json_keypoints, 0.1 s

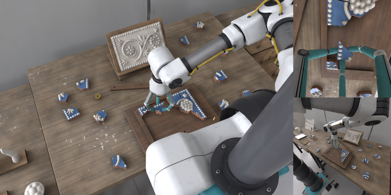R 418 -98 77, 0 0 -100, -93 36 0, 28, tips 0 -18 198, 20 12 199, -17 11 199. Base. Camera -75 159 997, 50 -21 -84, -38 -93 0
{"arm": {"points": [418.0, -97.7, 196.8, 440.0, -106.1, 76.7, 395.3, -89.1, 76.8], "thumb": [0.0, -18.0, 198.0], "index": [19.7, 11.8, 199.5], "middle": [-16.9, 10.8, 199.3]}, "base": [0.0, 0.0, 0.000]}

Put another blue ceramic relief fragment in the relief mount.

{"arm": {"points": [419.4, -97.8, 190.7, 434.3, -103.6, 70.6, 403.6, -91.8, 70.8], "thumb": [0.0, -5.8, 194.8], "index": [-3.9, 1.1, 191.4], "middle": [5.9, 2.2, 190.5]}}
